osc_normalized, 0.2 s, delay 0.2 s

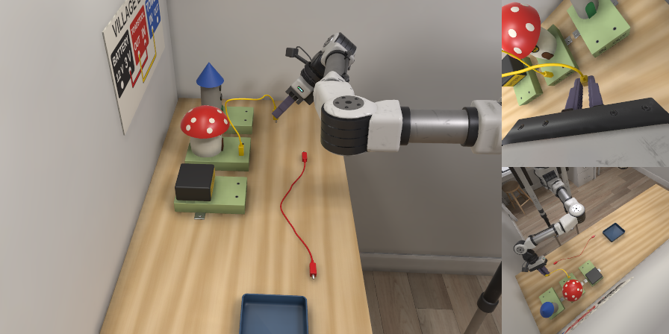R 755 -318 97, 61 8 -79, -18 -95 -24, 12. Base. Camera 654 736 763, 13 -77 -63, -99 -16 0

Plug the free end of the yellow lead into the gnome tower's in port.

[0.175, -0.069, -0.055, -0.137, -0.088, 0.157, 1.00, 0.000, 0.000, 0.000]
